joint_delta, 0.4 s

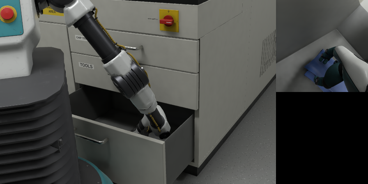R joints 6 32 46 -75 58 42, 244 -361 163, -1 5 -100, 43 90 4, 45, tips 15 17 125, 24 77 125, 6 77 125, -10 40 66, -21 39 60. Torso joints 19. Camera -1017 -198 1030, 90 -15 -41, -19 -98 -6

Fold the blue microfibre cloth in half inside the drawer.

R514493476497502487501t500500499i500500500m500500500r500500499l500501499
